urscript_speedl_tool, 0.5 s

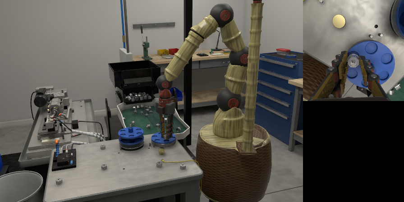R 52 621 1346, 0 100 0, -79 0 62, 26. Base. Camera 690, -1 31 95, 100 4 0

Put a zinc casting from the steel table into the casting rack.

speedl(in_tool([0.001, 0.000, 0.038, 0.00, -0.01, 0.00]), a=5)
rq_move(176)
set_base([0.000, 0.000, 0.000])
